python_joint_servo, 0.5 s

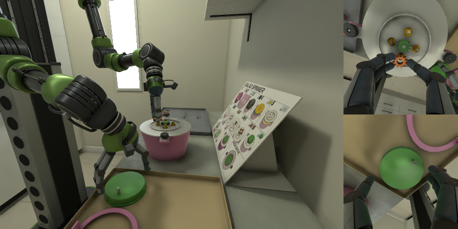R joints 13 4 76 39 -66 104, 510 -259 49, 0 0 -100, -64 -77 0, 116, tips 0 -67 145, 12 66 147, -12 66 147. L joints -25 11 84 26 -65 135, 528 -33 151, 2 2 -100, 42 -91 -1, 25, tips 0 21 145, 12 -20 147, -12 -21 146. Torso joints 800. Base. Camera 727 -580 336, -24 93 -29, 97 25 -1
right.servo_j([0.235, 0.067, 1.329, 0.687, -1.143, 1.809])
right.gripper.move(0.116)
right.move_thumb(0.000, -0.067, 0.145)
right.move_index(0.012, 0.066, 0.147)
right.move_middle(-0.012, 0.066, 0.147)
left.servo_j([-0.440, 0.197, 1.468, 0.448, -1.135, 2.350])
left.gripper.move(0.025)
left.move_thumb(0.000, 0.021, 0.145)
left.move_index(0.012, -0.020, 0.147)
left.move_middle(-0.012, -0.021, 0.146)
torso.move(0.800)
base.move(0.000, 0.000, 0.000)

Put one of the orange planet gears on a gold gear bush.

right.move_index(0.012, 0.065, 0.147)
right.move_middle(-0.012, 0.065, 0.147)
left.servo_j([-0.438, 0.194, 1.433, 0.464, -1.097, 2.318])
left.gripper.move(0.010)
left.move_thumb(0.000, 0.018, 0.144)
left.move_index(0.012, -0.016, 0.146)
left.move_middle(-0.012, -0.019, 0.146)
